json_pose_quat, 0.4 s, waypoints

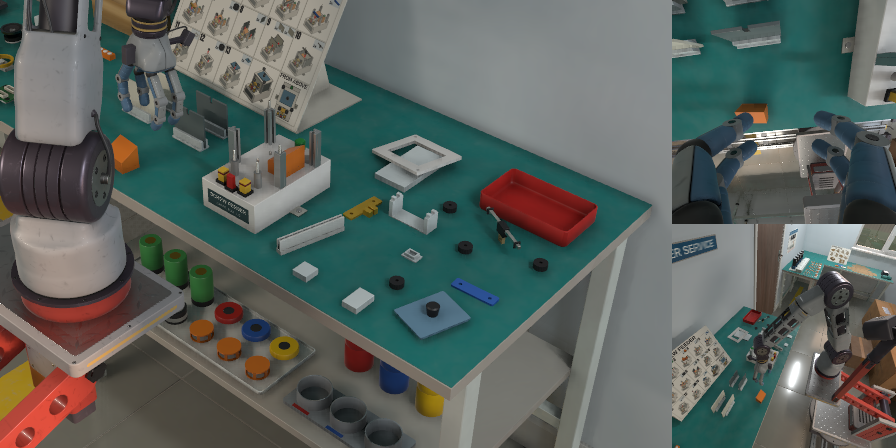R 662 235 134, -9 1 -100, -11 -99 0, 67, tips 18 -41 146, 18 41 146, -18 41 146, -18 -41 146. Base. Camera -389 -1053 1100, 62 51 -59, 64 -76 2
{"arm": {"position": [0.662, 0.235, 0.134], "rotation": [0.003, -0.998, 0.053, 0.045], "gripper": 0.067, "thumb": [0.018, -0.041, 0.146], "index": [0.018, 0.041, 0.146], "middle": [-0.018, 0.041, 0.146], "ring": [-0.018, -0.041, 0.146]}, "base": [0.000, 0.000, 0.000]}

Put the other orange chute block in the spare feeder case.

{"arm": {"position": [0.631, 0.295, 0.094], "rotation": [0.000, -0.997, 0.064, 0.052], "gripper": 0.071, "thumb": [0.018, -0.043, 0.146], "index": [0.018, 0.043, 0.146], "middle": [-0.018, 0.043, 0.146], "ring": [-0.018, -0.042, 0.146]}}
